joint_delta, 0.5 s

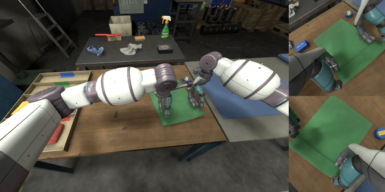R joints 70 60 -50 103 78 -103 22, 555 -369 869, -74 -13 -66, 63 21 -75, 34, tips 21 31 153, 29 85 155, 6 85 155. L joints 90 17 -79 114 59 -98 92, 506 -154 888, -47 -8 -88, -88 2 47, 34, tips 21 -31 153, 30 -85 155, 6 -85 155. Torso joints 456. Base. Head -6 50. Camera 206 -7 1408, 63 -6 -77, -10 -100 0

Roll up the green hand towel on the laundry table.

R410616563644472720483499t500500500i500500500m501501501 L515475443550374478541499t500500500i500500500m500500500 B500500500
